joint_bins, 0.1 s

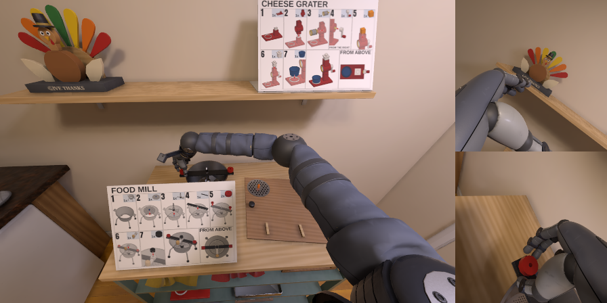R joints 87 21 -94 75 64 -56 43, 675 -41 174, -1 -1 -100, 94 33 -1, 35, tips 15 22 124, 24 72 126, 6 71 125, -10 40 66, -21 39 59. L joints 17 47 55 140 83 -74 80, 373 329 550, 59 -80 -10, -78 -53 -33, 96, tips 15 12 123, 21 -106 124, 4 -106 125, -13 -107 122, -28 -104 102. Torso joints 799. Base. Camera 131 -34 646, 75 -31 -58, -39 -92 0

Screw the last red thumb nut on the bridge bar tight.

124 128 135 119 152 131 79 92 128 128 128 128 128 128 128 128 128 128 128 128 128 128 128 128 128 128 128 128 128 128 255 128 128 128 128 128 128 128 128 128 128 128 128 128 128 128 128 128 128 128
